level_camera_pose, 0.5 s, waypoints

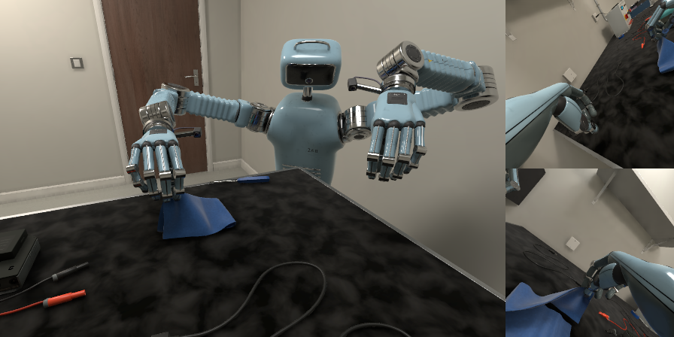R -148 242 460, 12 90 -42, 26 -44 -86, 0, tips 16 82 124, 25 92 127, 7 94 128, -11 90 122, -28 93 106. L 240 202 491, 0 100 0, 36 0 93, 20, tips 16 -71 126, 25 -107 127, 6 -108 127, -12 -108 122, -28 -111 106. Camera 334, 0 38 92, 100 -1 0
R463560365512590458526456414000t500500500i500500500m500500500r500500500l500500500 L560550373500600500536500593020t500500500i500500500m500500500r500500500l500500500

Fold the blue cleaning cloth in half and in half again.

R462565371513590458525456414000t502511496i498492497m499496498r500501500l500501500 Ll501500500
